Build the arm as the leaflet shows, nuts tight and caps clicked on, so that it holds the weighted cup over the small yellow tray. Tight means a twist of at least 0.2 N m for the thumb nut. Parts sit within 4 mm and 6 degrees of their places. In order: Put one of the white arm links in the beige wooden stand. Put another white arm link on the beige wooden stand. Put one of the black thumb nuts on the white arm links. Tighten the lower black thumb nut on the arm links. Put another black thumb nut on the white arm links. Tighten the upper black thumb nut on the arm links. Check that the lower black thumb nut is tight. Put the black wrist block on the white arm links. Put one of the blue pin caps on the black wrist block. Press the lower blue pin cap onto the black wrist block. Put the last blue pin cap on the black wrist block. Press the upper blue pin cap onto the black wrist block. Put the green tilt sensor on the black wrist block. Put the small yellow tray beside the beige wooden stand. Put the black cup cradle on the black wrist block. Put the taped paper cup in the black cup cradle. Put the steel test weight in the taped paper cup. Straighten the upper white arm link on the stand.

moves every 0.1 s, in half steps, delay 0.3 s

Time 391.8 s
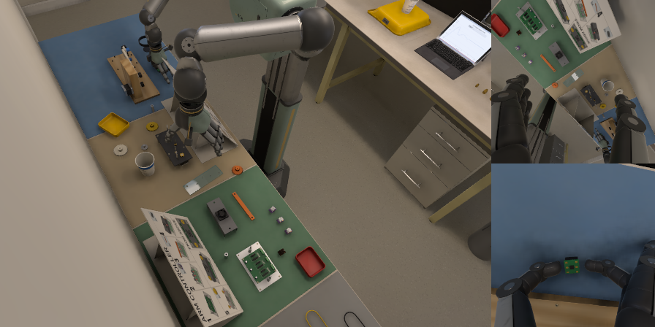C558 R411826592500600500574500432030t500475629i523602630m500523630r477601631e444711644 L481700391500600500400500509126t500576645i523426647m500426647r477426647e551622421

Rt500503500m500495500
Rt500503500m500495500
Rt500499500m500499500
Rt500503498i500499500m500495497r500501499
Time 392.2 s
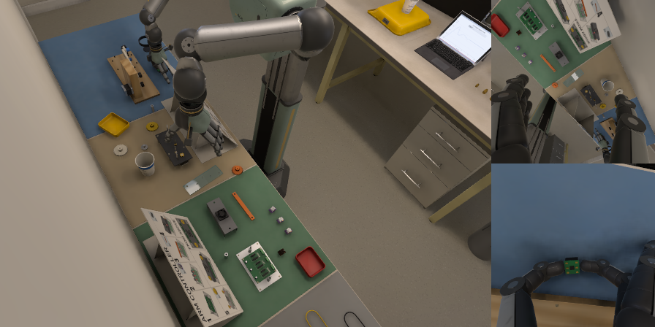C558 R411826592500600500574500432021t500479629i523602630m500518630r477601631e444710644 L481700391500600500400500509126t500576645i523426647m500426647r477426647e551622421

Rt500506496i500496503m500489493r500498502
Rt500510494i500494505m500485491r500494505
Rt500509495i500493506m500487493r500492506
R500500502502498502500t500510496i500493506m500486494r500492506
